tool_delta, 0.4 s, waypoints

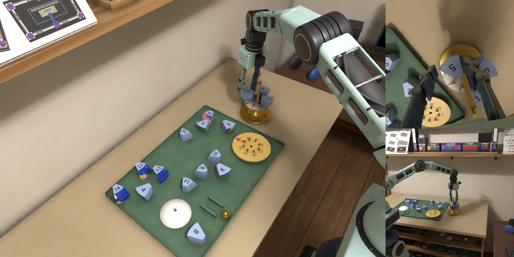R 202 672 875, -1 100 1, 85 0 53, 54. Base. Camera 791, -2 72 70, 100 3 0

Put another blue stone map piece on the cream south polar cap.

R500449484500499522500 B500500500
